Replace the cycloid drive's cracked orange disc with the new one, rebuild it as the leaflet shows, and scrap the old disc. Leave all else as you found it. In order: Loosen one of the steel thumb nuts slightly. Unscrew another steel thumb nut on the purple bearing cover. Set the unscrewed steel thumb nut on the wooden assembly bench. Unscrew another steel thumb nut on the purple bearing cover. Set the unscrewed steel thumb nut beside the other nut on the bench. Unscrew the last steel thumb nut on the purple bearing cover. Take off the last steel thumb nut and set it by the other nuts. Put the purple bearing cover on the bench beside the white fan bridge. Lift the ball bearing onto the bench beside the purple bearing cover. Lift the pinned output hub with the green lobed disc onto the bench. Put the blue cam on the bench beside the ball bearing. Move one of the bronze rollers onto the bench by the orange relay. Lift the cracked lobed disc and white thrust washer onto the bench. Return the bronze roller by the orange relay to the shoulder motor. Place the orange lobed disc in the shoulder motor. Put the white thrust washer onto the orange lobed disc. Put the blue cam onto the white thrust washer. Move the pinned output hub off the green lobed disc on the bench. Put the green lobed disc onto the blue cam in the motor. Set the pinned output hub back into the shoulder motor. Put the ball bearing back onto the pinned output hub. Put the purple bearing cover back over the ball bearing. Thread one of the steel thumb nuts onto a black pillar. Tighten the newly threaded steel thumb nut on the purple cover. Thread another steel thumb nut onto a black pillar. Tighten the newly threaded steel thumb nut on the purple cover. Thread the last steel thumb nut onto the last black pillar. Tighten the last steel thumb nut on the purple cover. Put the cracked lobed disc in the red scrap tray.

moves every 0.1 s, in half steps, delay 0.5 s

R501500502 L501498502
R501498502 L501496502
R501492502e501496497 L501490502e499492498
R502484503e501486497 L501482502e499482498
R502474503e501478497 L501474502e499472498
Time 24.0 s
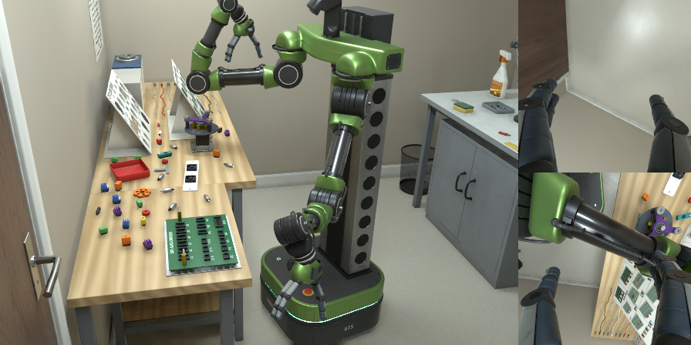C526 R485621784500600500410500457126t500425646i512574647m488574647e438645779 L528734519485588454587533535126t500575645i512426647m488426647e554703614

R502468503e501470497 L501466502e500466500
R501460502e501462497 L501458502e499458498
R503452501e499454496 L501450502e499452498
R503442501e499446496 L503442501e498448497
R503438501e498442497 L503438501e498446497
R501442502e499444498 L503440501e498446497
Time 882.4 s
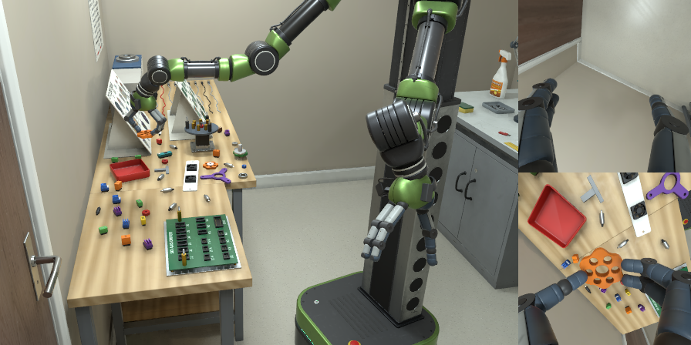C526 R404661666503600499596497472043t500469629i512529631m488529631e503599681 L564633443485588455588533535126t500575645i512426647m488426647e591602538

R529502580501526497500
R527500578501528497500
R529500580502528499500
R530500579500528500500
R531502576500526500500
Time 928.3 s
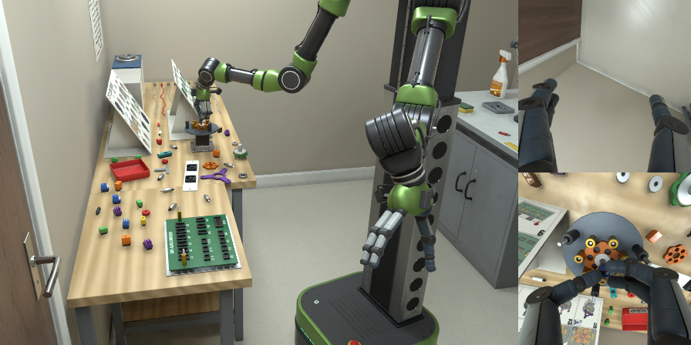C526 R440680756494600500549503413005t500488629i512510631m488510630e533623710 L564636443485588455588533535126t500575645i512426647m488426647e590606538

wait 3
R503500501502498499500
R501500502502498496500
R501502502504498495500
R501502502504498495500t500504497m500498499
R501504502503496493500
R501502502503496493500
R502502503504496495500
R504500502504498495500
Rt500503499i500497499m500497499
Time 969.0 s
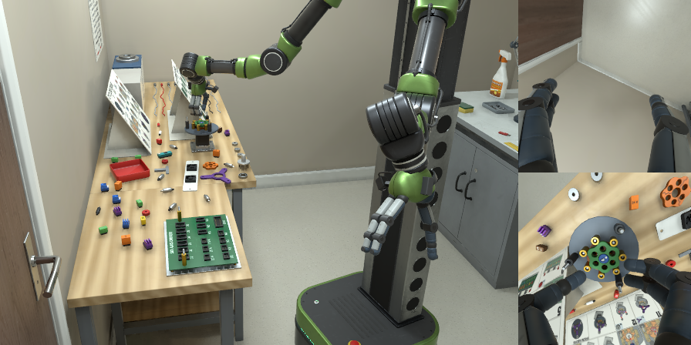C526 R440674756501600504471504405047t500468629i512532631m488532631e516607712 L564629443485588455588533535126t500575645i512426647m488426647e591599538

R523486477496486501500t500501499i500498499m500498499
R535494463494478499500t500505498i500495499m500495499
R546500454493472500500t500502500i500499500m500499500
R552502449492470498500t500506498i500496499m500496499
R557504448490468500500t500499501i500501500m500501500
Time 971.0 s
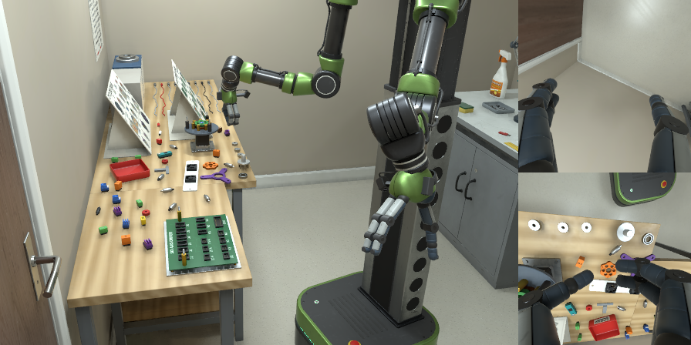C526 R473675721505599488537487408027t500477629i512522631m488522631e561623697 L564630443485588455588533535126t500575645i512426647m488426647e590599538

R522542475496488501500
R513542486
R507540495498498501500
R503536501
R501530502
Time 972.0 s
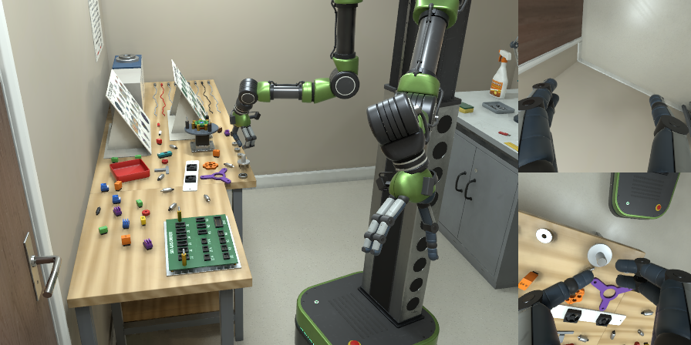C526 R485693707509599486558483420027t500477629i512522631m488522631e576623695 L564630443485588455588533535126t500575645i512426647m488426647e590599538

hold
hold
hold
hold
hold
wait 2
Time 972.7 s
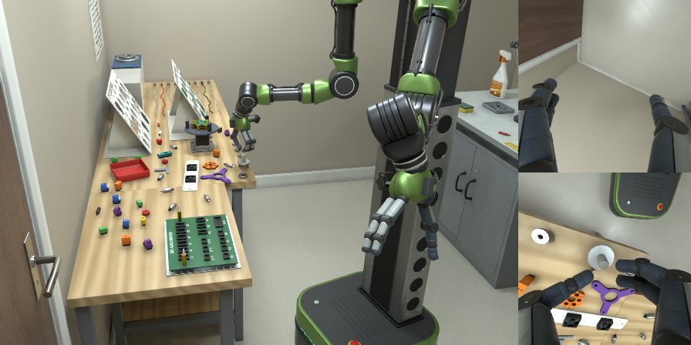C526 R485696707509599486558483420027t500477629i512522631m488522631e575623696 L564630443485588455588533535126t500575645i512426647m488426647e590599538

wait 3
R499504503 L502502503
R499516503e496516501 L502514503e500514500
R501534502e497534499 L502530503e499532498
R501546502e498548501 L501542502e499546498
R501544502e498548501 L501542502e499546498
R501530502e498534501 L499530503e499532498
hold
R502504503
hold
L502498503
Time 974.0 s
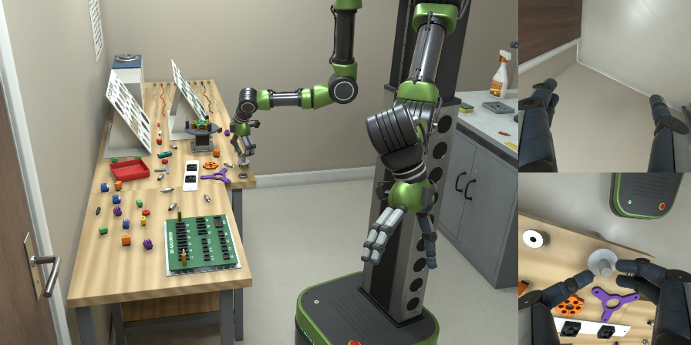C526 R485702707509599486558483420027t500477629i512522631m488522631e575628696 L564636443485588455588533535126t500575645i512426647m488426647e591604538

hold
hold
Rt500505500i500495500m500495500
hold
Ri500495500m500495500
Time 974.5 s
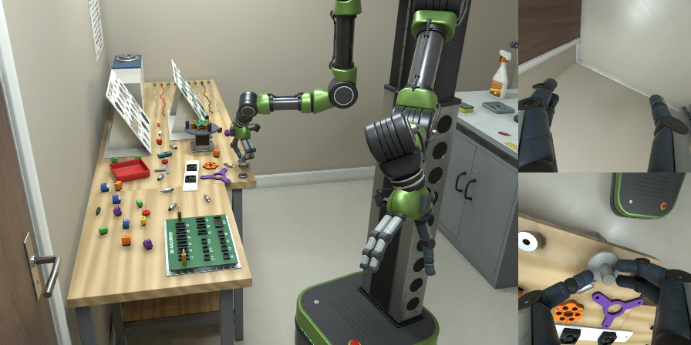C526 R485705707509599486558483420027t500477629i512522631m488522631e575632696 L564638443485588455588533535126t500575645i512426647m488426647e590608538

Rt500505500i500495500m500495500
Ri500495500m500495500
Rt500504500i500495500m500495500
Rt500505500i500495500m500495500
Rt500502501i500495500m500498500
Rt500502498i500498498m500498498
Rt500506495i500496496m500495496
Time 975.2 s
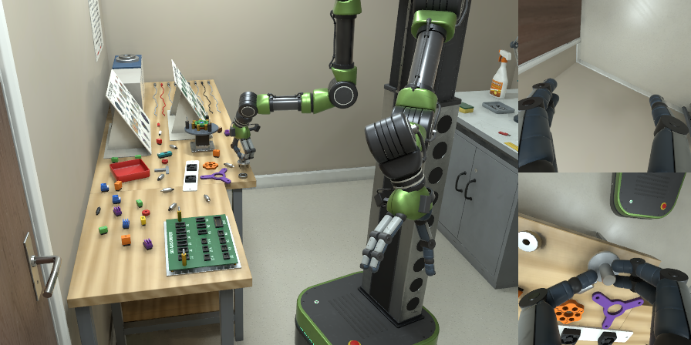C526 R485705707509599486558483420016t500483629i512516631m488516631e575632696 L564639443485588455588533535126t500575645i512426647m488426647e590608538

Rt500509493i500494495m500493495
hold
Rt500508496i500493497m500493497
hold
hold
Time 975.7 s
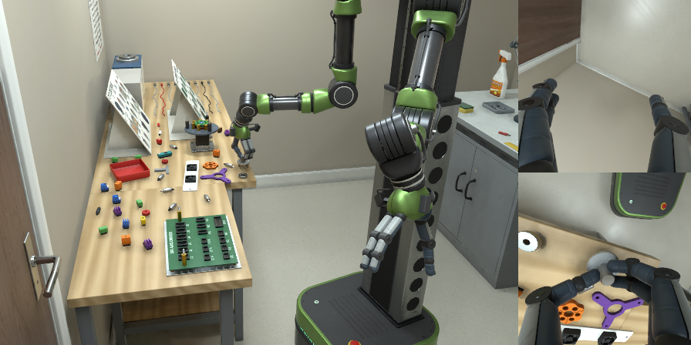C526 R485705707509599486558483420008t500486629i512511631m488512631e575632696 L564639443485588455588533535126t500575645i512426647m488426647e590608538

hold
R501498502
R501496502
R501494502
R500490500
R500486500
R499482503
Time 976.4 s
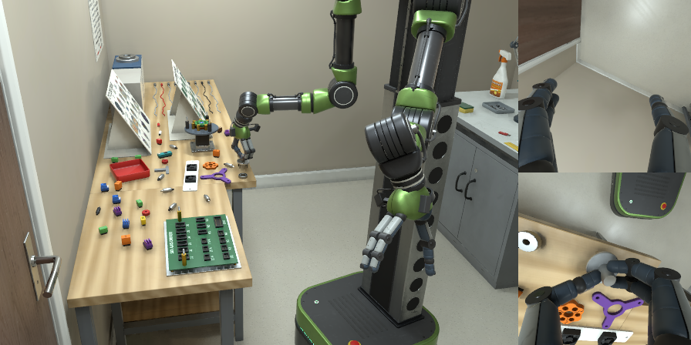C526 R485705707509599486558483420006t500488628i512511630m488511630e575632696 L564639443485588455588533535126t500575645i512426647m488426647e590608538

R499480503
R502482503
R501484502
R501490502
R501494502
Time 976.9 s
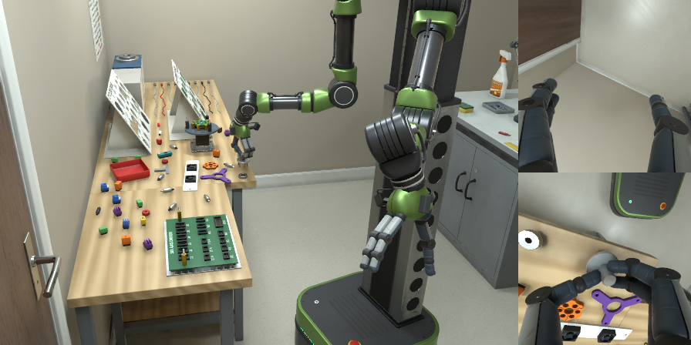C526 R485703707509599486558483420006t500488628i512511630m488511630e576632696 L564639443485588455588533535126t500575645i512426647m488426647e590608538

hold
R501498502
hold
hold
R499496503
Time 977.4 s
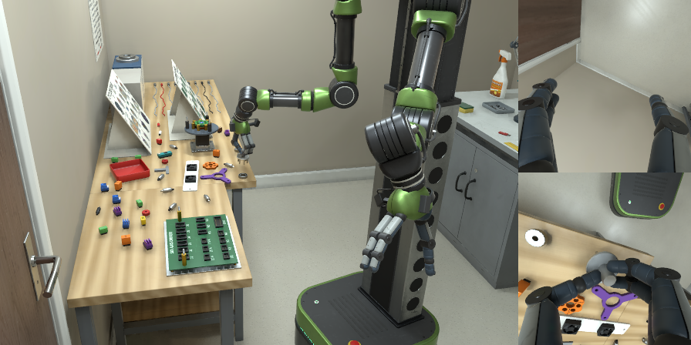C526 R485700707509599486558483420006t500488628i512511630m488511630e576632695 L564639443485588455588533535126t500575645i512426647m488426647e590608538

R501492504
R499486506
R500480507t500506497i500492495m500493496
R500474507
R498468508
R496460508
R497454509
R495448511
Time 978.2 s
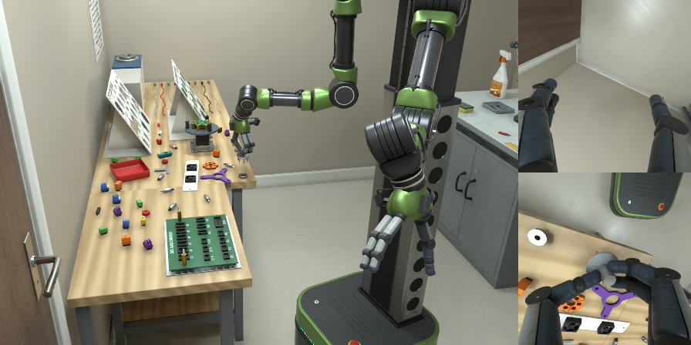C526 R485698707509599486558483420006t500488628i512511630m488511630e576632695 L564639443485588455588533535126t500575645i512426647m488426647e590608538

R495444513
R490440517
R486440522
R476444529499502498500
R470452533498504497500
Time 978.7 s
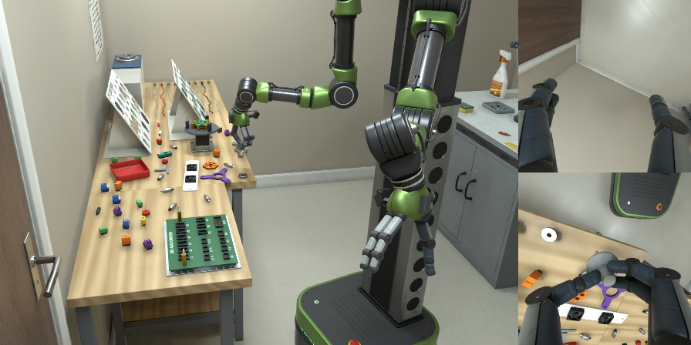C526 R484691708508599486558483420006t500488628i512511630m488511630e576632695 L564639443485588455588533535126t500575645i512426647m488426647e590608538

R461460542498504497500
R457468550498506497500
R452472553496506498500
R450474554496506498500
R451476556496506498500
